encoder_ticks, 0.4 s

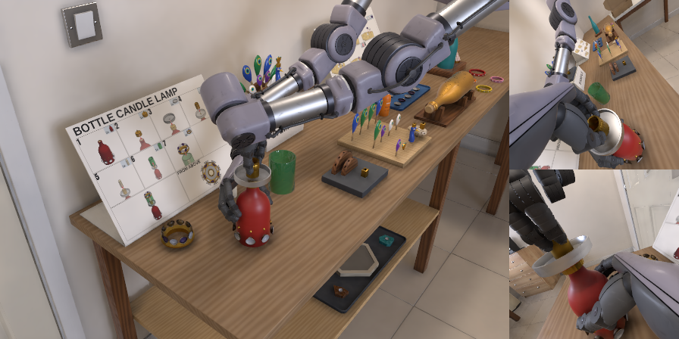R joints 33 -13 35 65 -49 -26, 561 91 90, -22 84 -50, 97 25 0, 73, tips 15 4 125, 25 92 126, 5 93 125, -15 90 122, -37 88 109. L joints 53 0 29 -151 105 52, 561 96 209, 1 0 -100, 64 77 0, 24, tips 16 -27 124, 22 -66 125, 5 -66 125, -11 -40 60, -27 -37 54. Torso joints 548. Base. Camera 851 900 742, -29 -79 -54, -94 35 -1
2426,1902,2451,2782,1496,1750,73,15,4,125,25,92,126,5,93,125,-15,90,122,-37,88,109,2650,2046,2379,326,3248,2641,24,16,-27,124,22,-66,125,5,-66,125,-11,-40,60,-27,-37,54,548,0,0,2048

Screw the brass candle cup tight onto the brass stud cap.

2426,1902,2451,2782,1494,1751,59,17,34,122,24,75,126,5,82,124,-15,85,122,-37,88,109,2439,2082,2748,447,3104,3139,29,16,-24,124,22,-70,125,5,-69,125,-11,-40,60,-27,-37,54,548,0,0,2048
